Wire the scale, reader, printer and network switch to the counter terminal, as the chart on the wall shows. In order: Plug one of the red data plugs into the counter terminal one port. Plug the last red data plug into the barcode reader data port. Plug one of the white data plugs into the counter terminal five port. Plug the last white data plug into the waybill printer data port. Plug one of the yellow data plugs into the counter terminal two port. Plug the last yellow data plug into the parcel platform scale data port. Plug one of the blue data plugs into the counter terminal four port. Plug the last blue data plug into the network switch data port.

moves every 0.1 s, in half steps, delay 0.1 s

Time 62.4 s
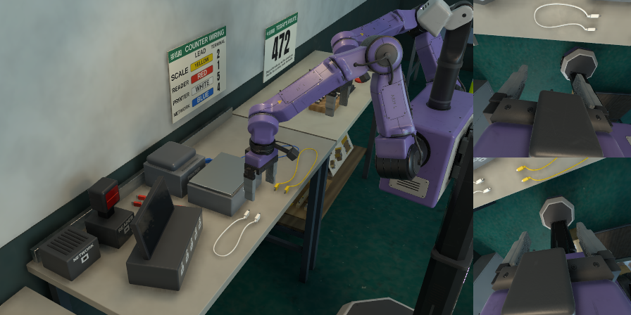C532 R587667601501600501559498581094e658604645 L520690515500600499559501581094e592595531

hold
R500494500 L500494500
R500480500e500482500 L500480500e500482500
R500462500e500464500 L500462500e502464500
R500444500e500448498 L500444500e502448498
R502436500e502444498 L502436500e504444499
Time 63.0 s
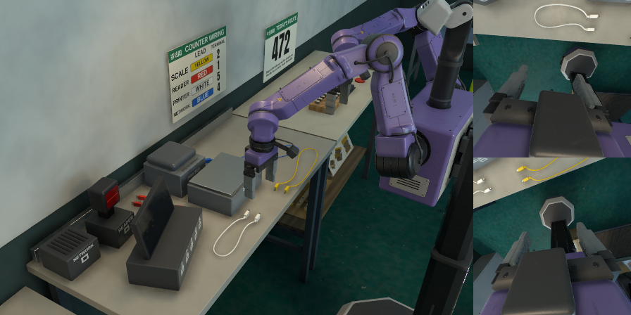C532 R586665601501600501559498581094e658601645 L520687515500600499559501581094e592593531

R502438500e502444498 L502438500e504444499
R500444500e500446500 L502444500e502446500
R500456500e498448502 L500456500e496448501
R500472500e498460502 L500472500e494460501
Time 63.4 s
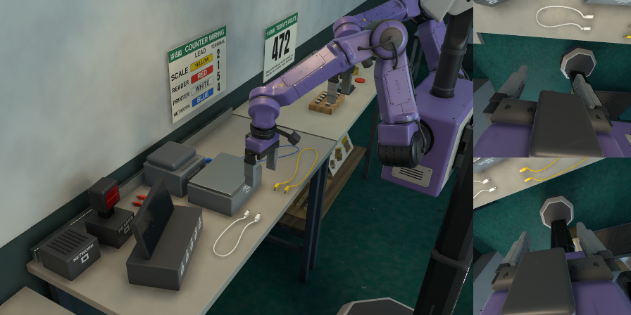C532 R587655601501600501559498581094e658592645 L520677515500600499559501581094e593584531

R500488500
hold
hold
hold
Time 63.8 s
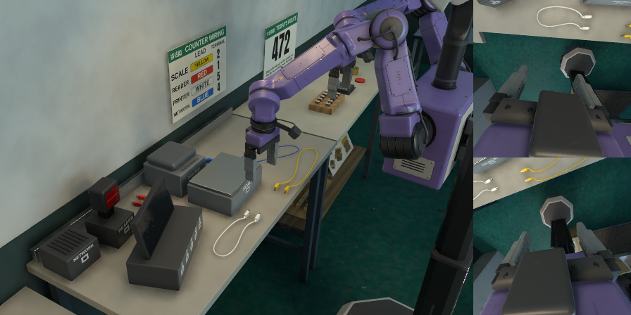C532 R586652601501600501559498581094e658587645 L520674515500600499559501581094e592579531

L500500502
L502504509501504496500
L509514524502510492500
L518526547503518484500e482504490
L528538569507526477500e473504484
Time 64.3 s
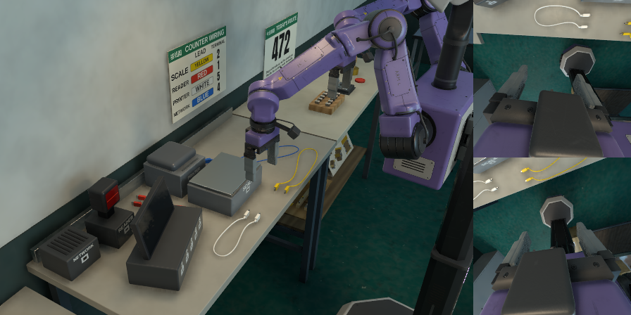C532 R587651601501600501559498581094e658587645 L521675517502600500561499579094e591579531

L539544592509536469500e462506475
L552544609512544466500e455510472
L565540627514552462500e450512467
L577532637517558461500e447516462
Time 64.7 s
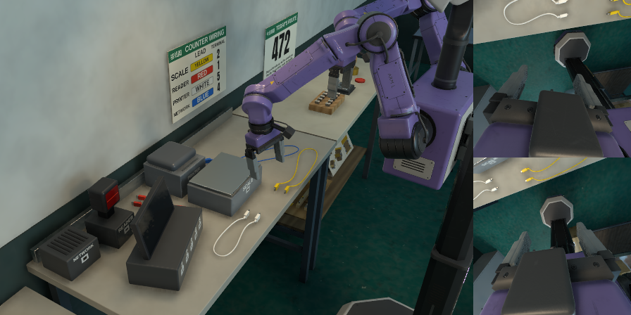C532 R587651601501600501559498581094e658587645 L527682532519598502575484565094e586580528

L587520646519560461500e439522458
L593510649522556464500e432528453
L592500651523544468500e426536445
L590490652526526473500e417548437
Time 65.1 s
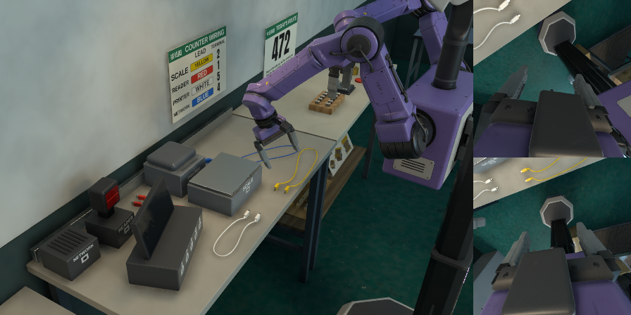C532 R587651602501600501559498581094e658587645 L541686555540592502585462536094e577583522

L582474653527508477500e415558430
L570454648531492480500e416568425
L556430637532480482500e423574420
L537410623532468482500e432580418
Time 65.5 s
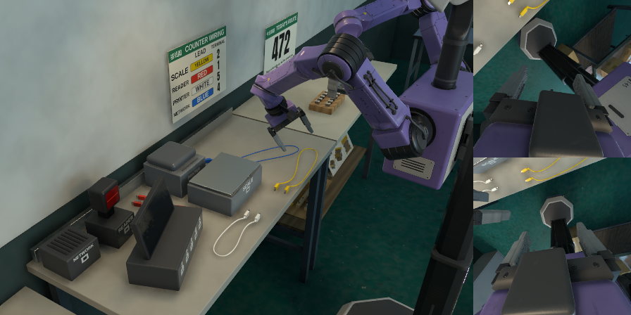C532 R586651602501600501559498581094e658587645 L554682579551585511582447524094e564592513

L516394606533460481500e442582418
L498384585533454481500e452580420
L482382564531454480500e463576424
L472386543529456482500e474568431
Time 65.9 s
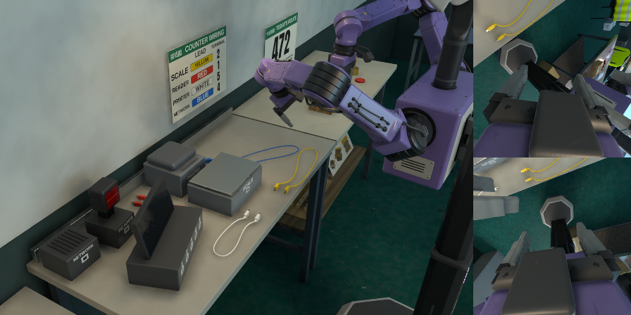C532 R587651602501600501559498581094e658588645 L557666596554576536570436530094e554604500

L465398527524460483500e484558441
L466414515520466484500e490546453
L474436507515474487500e493536466
L483460502510484492500
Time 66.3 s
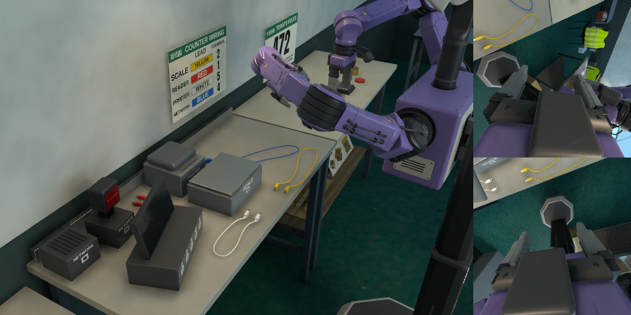C532 R587651601501600501559498581094e658588645 L552650600550565557557425535094e551613491

L491480502
hold
hold
L500500500
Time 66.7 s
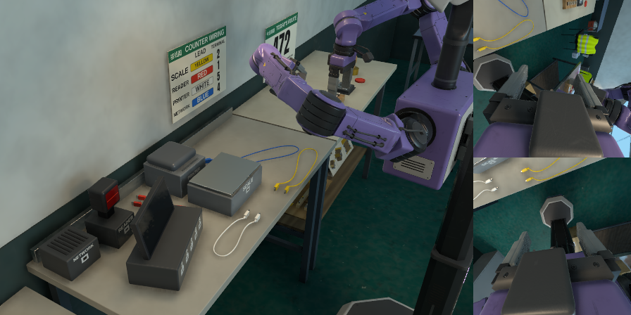C532 R587651601501600501559498581094e658587645 L550646601549562561553423535094e550616488

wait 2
R498500502
R490502508501502504500
R473506519504506509500
R454510535506510518500
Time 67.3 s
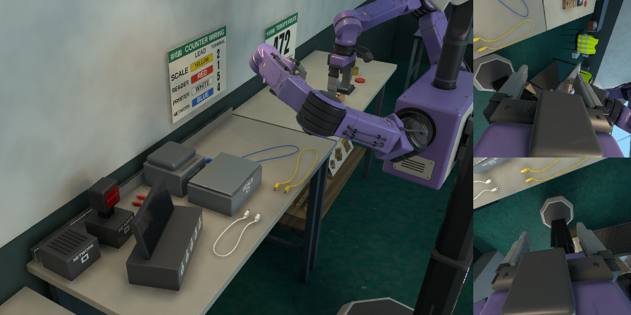C532 R586651602501600501559498581094e658588645 L550646601549562561553423535094e550616488

R432514551509514524500
R411516569511516533500
R394518585516518540500
R378514602518520549500
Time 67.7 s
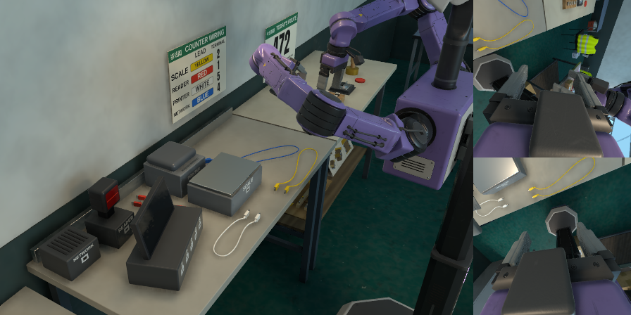C532 R577653609490599506564502577094e656589646 L550646601549562561553423535094e550616488

R365508612518522557500
R356494618517522565500
R348478614515520575500
R348460606511516580500
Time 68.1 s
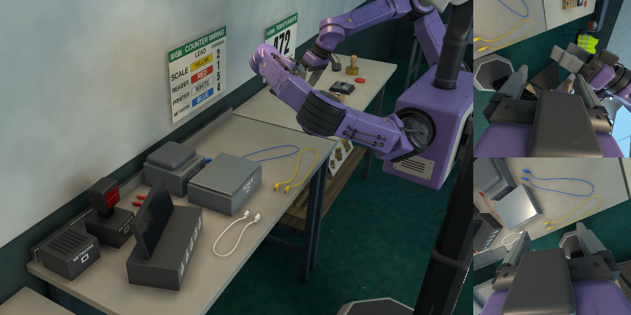C532 R556655626464591518571514569094e653592648 L550646601549562561553423535094e550616488

R351448593508508584500
R361442576503498582500e483520513
R375444559500484576500e481522512
R394452536496472567500e481522510
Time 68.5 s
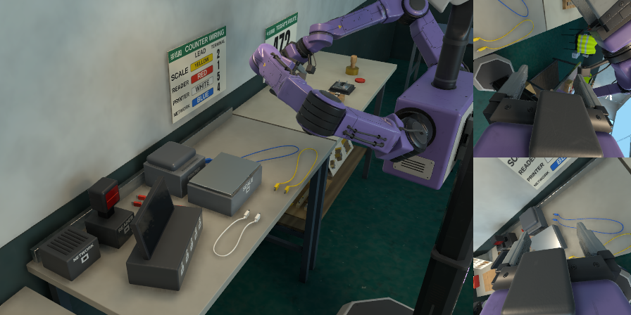C532 R532649642430567526563541566094e650595651 L550646601549562561553423535094e550616488

R415470512492460556500e481524512
R438486484485452540500e481524512
R462500459478446524500e483522511
R483512439474444507500e484520509
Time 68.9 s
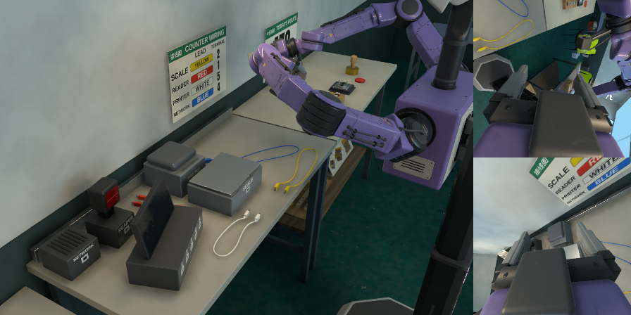C532 R517643646409540509534560572094e647599652 L550646601549562561553423535094e550616488

R505528431474446488500e486518507
R524546436477450473500e487516505
R542564450483458457500e489514504
R555584471488466444500e487514501
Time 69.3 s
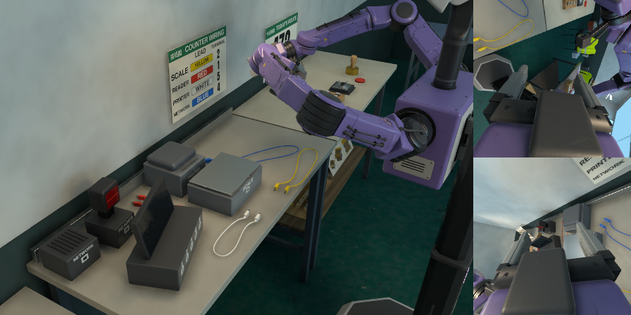C532 R516647635413542473513571570094e644602653 L550646601549562561553423535094e550616488

R567596494494478435500e487512501
R576602518503488429500e488512499
R581602540512498427500e488510499
R585596561518508426500e488510499
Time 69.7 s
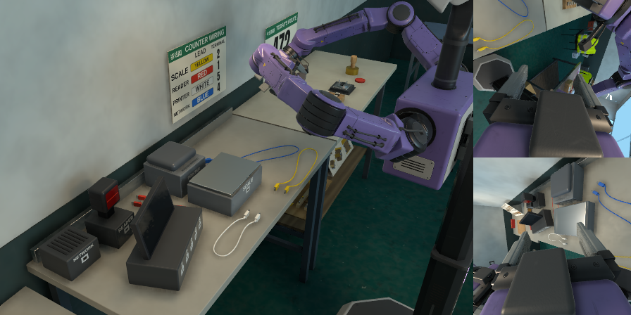C532 R524659633432563462524568569094e642603654 L550646601549562561553423535094e550616488

R585584578523516429500e488510497
R583572590529524435500e488510497
R579558597534528440500e490508498
R573544598536530448500e490508498
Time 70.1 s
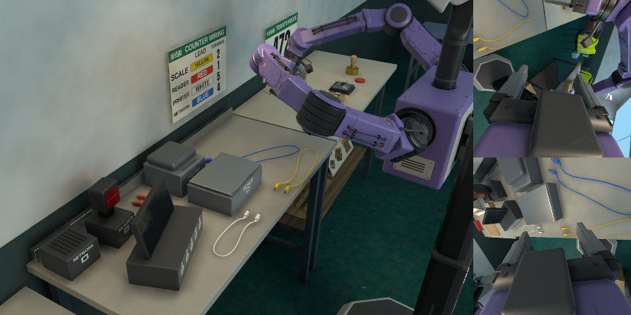C532 R537674644460588473551545573094e641605654 L550646601549562561553423535094e550616488

R566530594536530455500e490506498
R557520586535528463500e493506496
R547512576531526470500e493504496
R538506561525522477500e495504497
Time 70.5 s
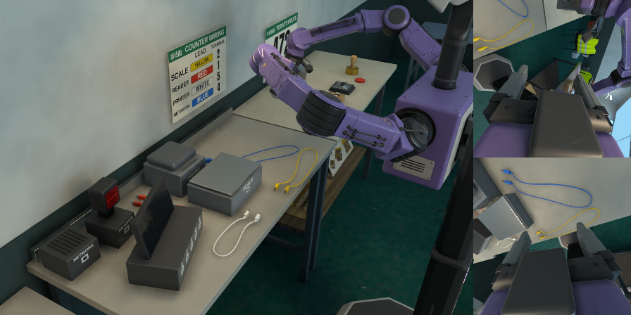C532 R548680658483598496571516569094e640606654 L550646601549562561553423535094e550616488

R527502547520516484500e497504497
R518500530514510491500e496502499
R511500517
R505500507
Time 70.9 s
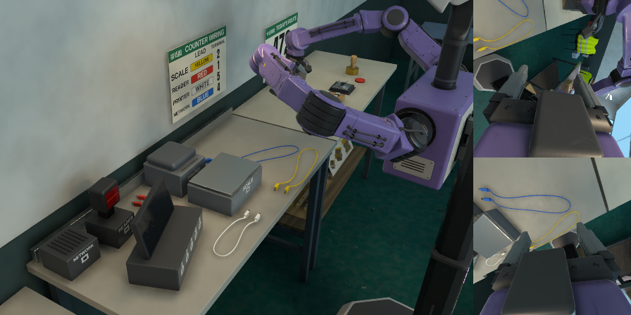C532 R553681667493599509579500562094e639607653 L550646601549562561553423535094e550616488

hold
hold
hold
B500500502
B500500511
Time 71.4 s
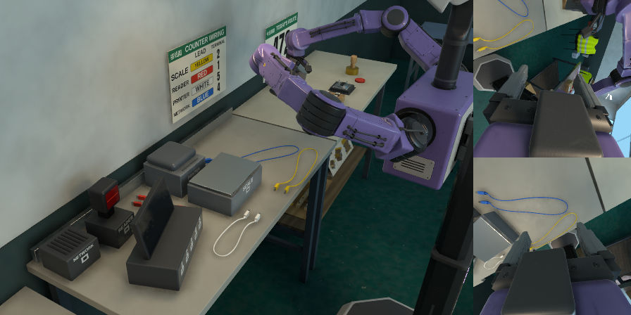C532 R554681668494599511579498561094e639607653 L550646601549562561553423535094e550616488

B500500524
B500500537
R497498495 L497500493 B500500549
R497498493 B500500559
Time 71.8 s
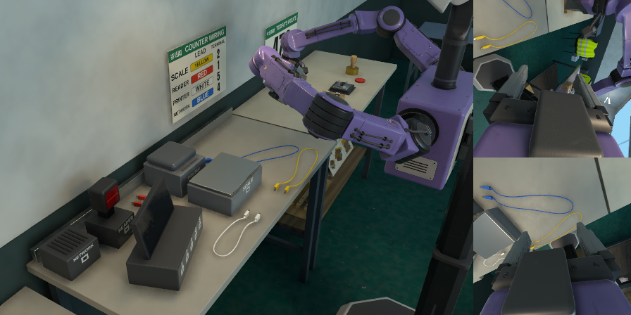C532 R547681662493599510575499566094e633607652 L548646594545562564551423539094e554616481

B500500568
R499500496 B500500574
L502498498 B500500578
B500500579
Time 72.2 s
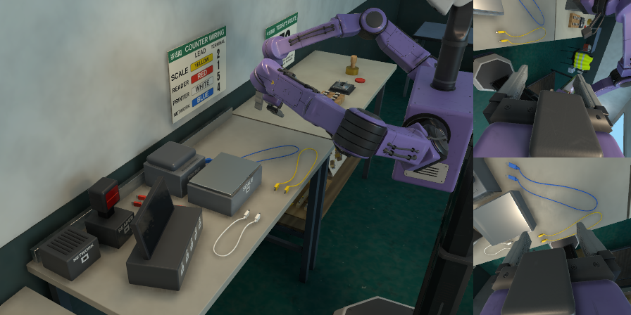C532 R526681633491599509559498581094e609607641 L541646568530562573541423549094e575616457

B500500578
B500500575
B500500569
B500500561
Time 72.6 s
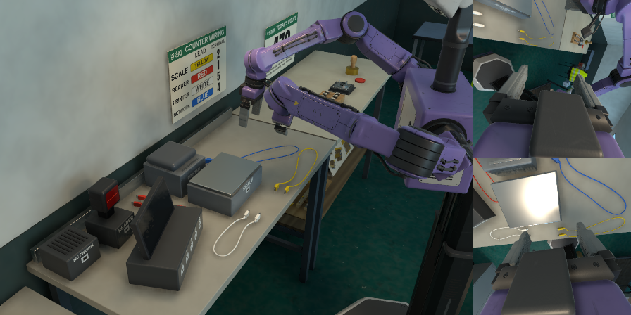C532 R512681604490599507542498591094e595607631 L540646543515562577531423556094e593616444

B500500551
R501500504 B500500540
L499500504 B500500528
R501500506 B500500515
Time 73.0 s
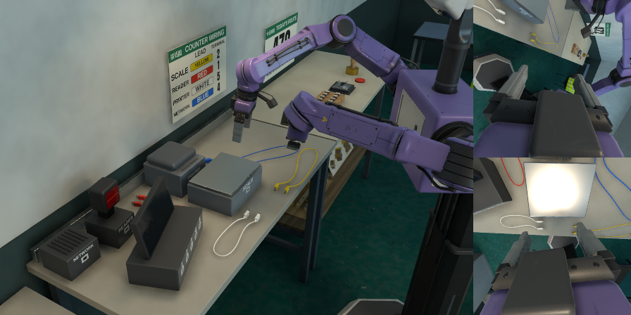C532 R506681580489599505527498596094e583607620 L543646524503562579522423560094e611616434

R501500506 L499500506 B503500504
B510500499
B521500499
B532500500
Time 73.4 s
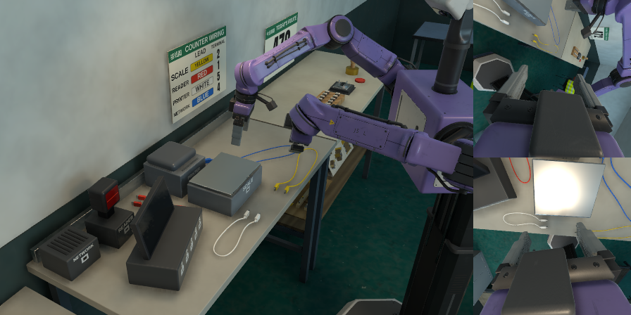C532 R505680577488599505525498597094e580607618 L543646522501562579520423560094e612616433

B541500500
B549500500
B557500501
B563500501
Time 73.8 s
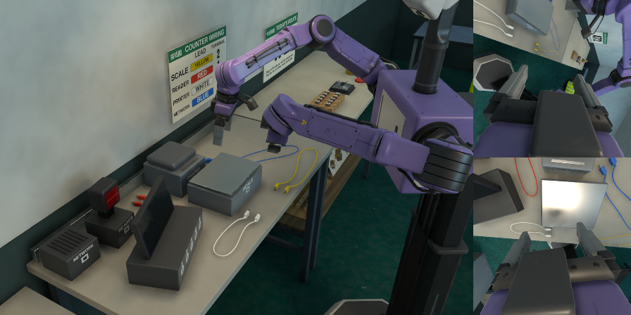C532 R488681576489599505525498597094e564607618 L526646521501562579520423560094e596616433

B566500501
B568500501
B569500501
B568500501
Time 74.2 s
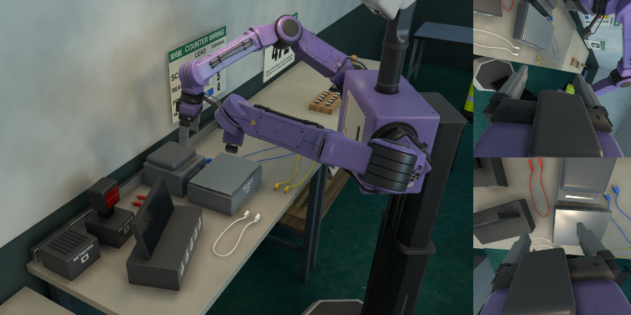C532 R460681575489599505524498597094e536607617 L499646520501562579520423561094e569616432

B564500501
B559500501
B553500501
B546500500
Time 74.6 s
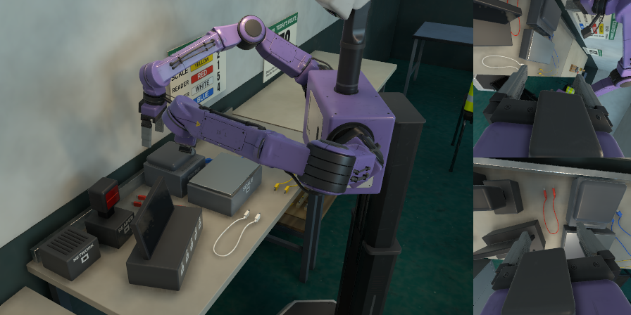C532 R433681574489599505524498597094e509607615 L471646519501562579520423561094e542616431

B537500500
B526500500
R506496501 B516500500
hold
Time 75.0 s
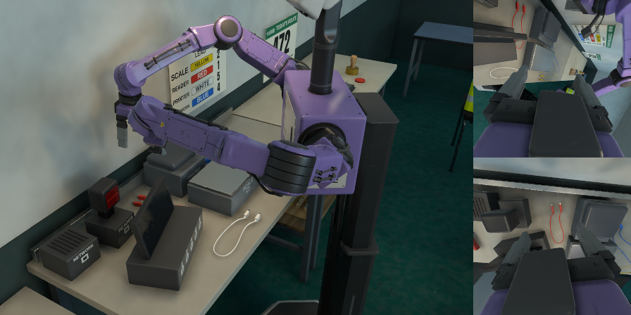C532 R416681573489599505524498597094e493607615 L455646518501562579519423561094e526616430

hold
hold
hold
hold
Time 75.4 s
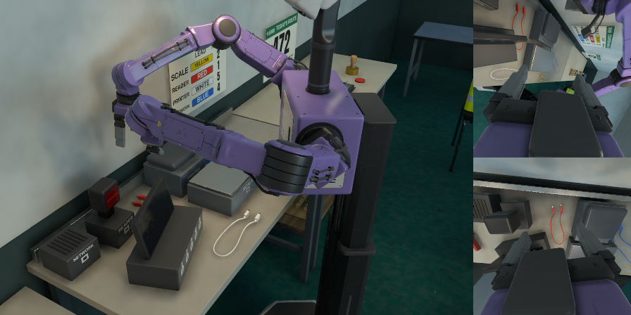C532 R416680573489599505524498597094e491607615 L454646518500562579520423561094e524616430

R494528501500500500460
R493556503500500500460
R493590503500500500460
R489610504500500500470
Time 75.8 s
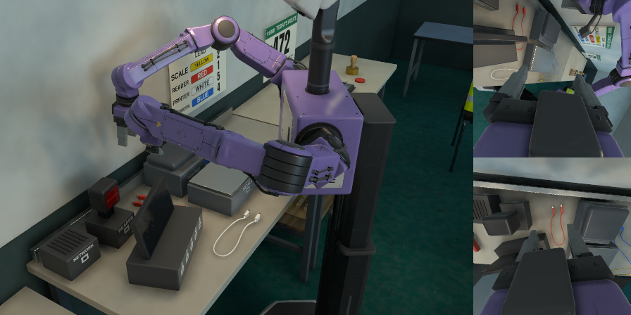C532 R415684573489599505524498597054e491608614 L454646518501562579520423561094e524616430

R483624502e466562488
R481632504e464572486
R483634504e466578487
R485634505e469582483
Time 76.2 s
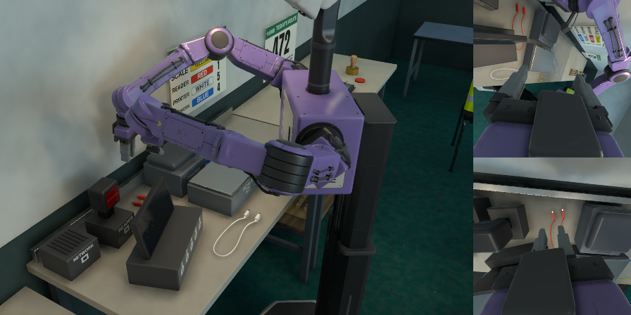C532 R413703574489599505524498597024e486617613 L454646518500562579520423561094e524616430

R486632507500502500500e475586484
R486630507
R487616505
R489596504
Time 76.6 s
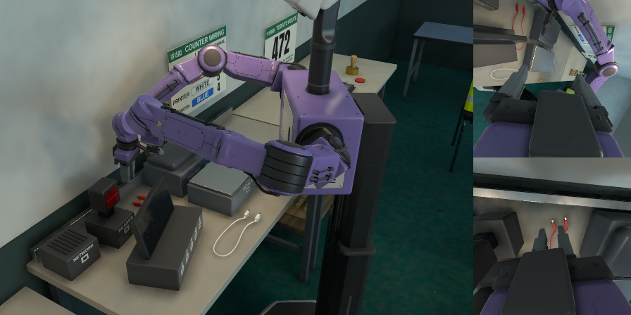C532 R410724575490599505525498597024e481631610 L454646518500562579520423561094e524616430

R493562503
hold
hold
hold
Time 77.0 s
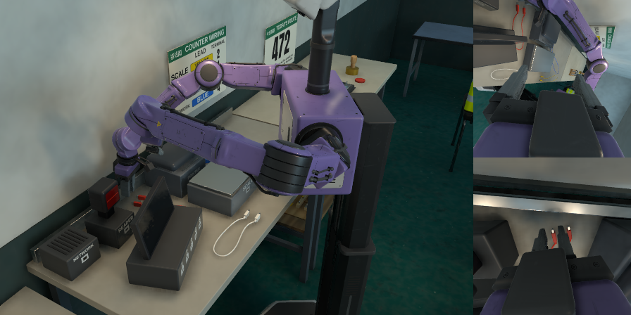C532 R409737575490599505525498597024e479640607 L454646518500562579520423561094e524616430

hold
hold
R500522498
R501544496
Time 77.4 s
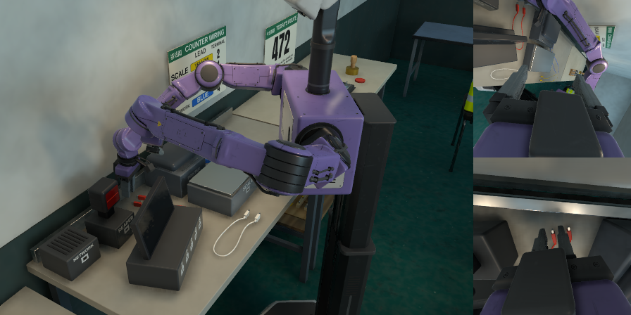C532 R409737575489599505525498597024e479640607 L454646518500562579520423561094e524616430

R501562496
R498562498
R498544500
R500524500500500502500
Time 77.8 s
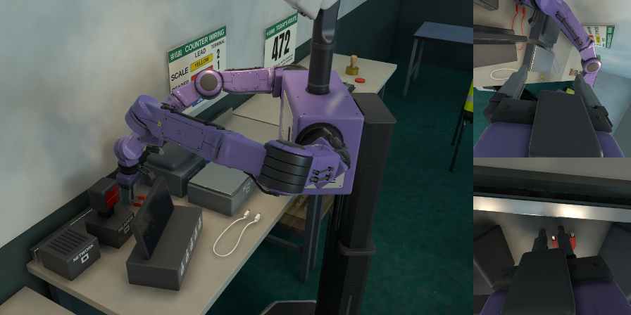C532 R409746575490599505525498597024e479647605 L454646518500562579520423561094e524616430

R500508500
hold
hold
R500500500500500500476
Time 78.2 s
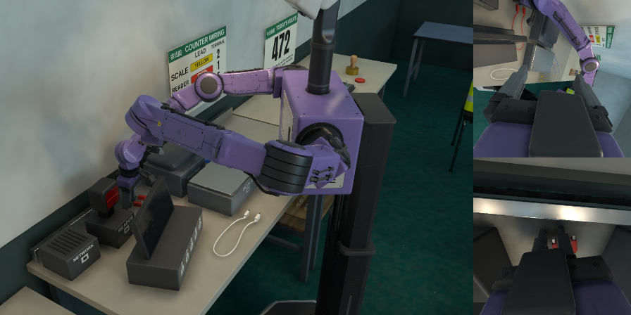C532 R409748575489599505525498597024e479649604 L454646518500562579520423561094e524616430

hold
hold
hold
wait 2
R504474501 L502518519500500500460
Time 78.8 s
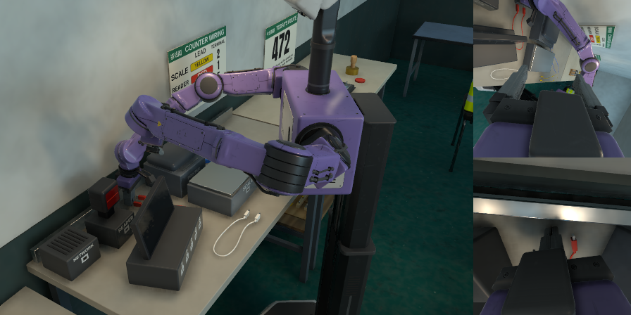C532 R409748575489599505525498597004e479649604 L454646518500562579520423561094e524616430

R512446501496502501500 L501538541500500500460
R531418500487504503500e505398554 L504562566500500500460
R553404499476506505500e515376581 L503578580500500500478
R574398498468508507500 L503586591
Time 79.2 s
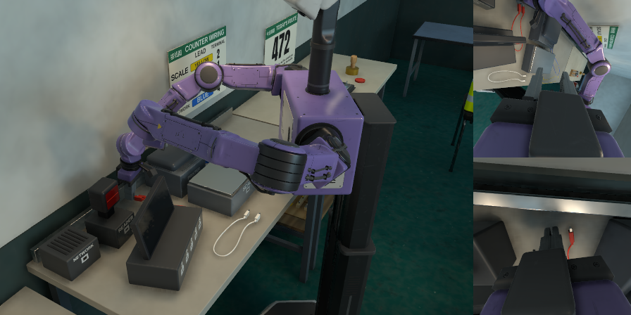C532 R411740575487599502526502596004e479641607 L454652525501562579520423561032e522616431

R585396494459510508500 L500590594
R591398495458510507500 L502590593
R592400493456510507500 L505590591
R593402496455510509500 L505590591
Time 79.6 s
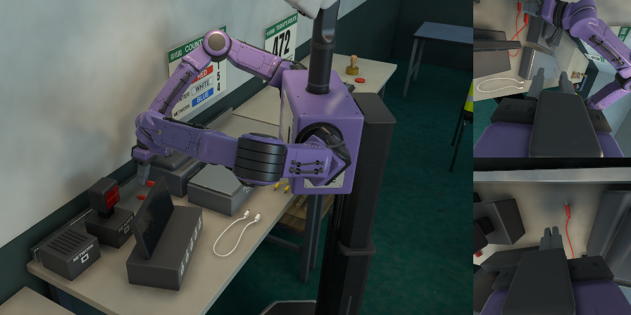C532 R424723575481597482530523592004e485620623 L454667540501562578520423561032e513616438

R593404494455510509500 L504590593
R593402496455510509500 L504590595
R591402497455510509500e594468613 L502588593
R580412497459508508500 L503578582
